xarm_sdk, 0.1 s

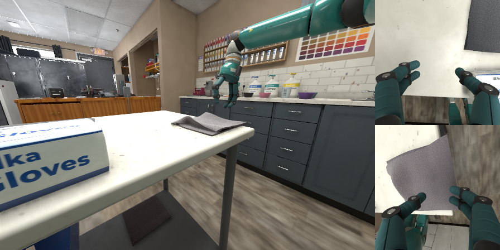R 461 -491 929, 3 27 -96, -17 -95 -27, 45, tips 0 -31 145, 12 31 147, -12 31 146. L 499 290 1027, 29 1 -96, 1 -100 0, 70, tips 0 44 146, 12 -42 147, -12 -43 147. Head -40 14. Camera 168 -60 965, 74 -63 -25, -65 -76 0
right.set_servo_cartesian([461.2, -490.7, 928.8, -164.5, 1.2, -10.0])
right.set_gripper_position(306)
right.move_thumb(0.0, -31.4, 145.0)
right.move_index(11.5, 31.5, 147.1)
right.move_middle(-11.5, 30.7, 146.3)
left.set_servo_cartesian([498.7, 290.5, 1026.5, -179.8, -17.0, 0.5])
left.set_gripper_position(471)
left.move_thumb(0.0, 44.2, 145.7)
left.move_index(11.5, -42.5, 146.9)
left.move_middle(-11.5, -43.1, 146.7)
head.move(-40.2, 14.3)

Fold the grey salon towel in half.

right.set_servo_cartesian([461.4, -492.1, 929.9, -163.4, 0.5, -3.8])
right.set_gripper_position(309)
right.move_thumb(0.0, -31.7, 145.1)
right.move_index(11.5, 31.4, 147.2)
right.move_middle(-11.5, 30.8, 146.2)
left.set_servo_cartesian([498.9, 290.3, 1026.4, -179.8, -17.0, 0.5])
left.set_gripper_position(470)
left.move_thumb(0.0, 44.5, 145.7)
left.move_index(11.5, -42.8, 146.9)
left.move_middle(-11.5, -42.7, 146.7)
head.move(-40.1, 14.2)
